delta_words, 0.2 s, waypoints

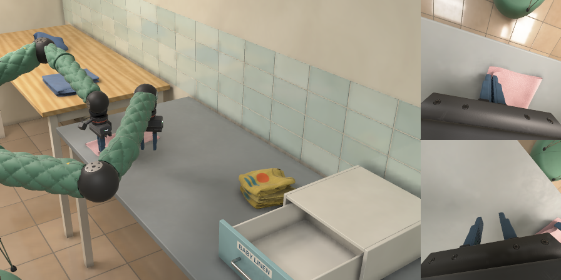R -228 909 1744, 0 100 0, -100 0 6, 36. L -440 991 1880, -1 100 1, -60 -2 80, 2. Base. Camera 1020, 0 45 89, 100 -1 0

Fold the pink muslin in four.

R down 1 tipaway 0 L left 1 up 6 away 1 tipaway 0 close 2 B500500500
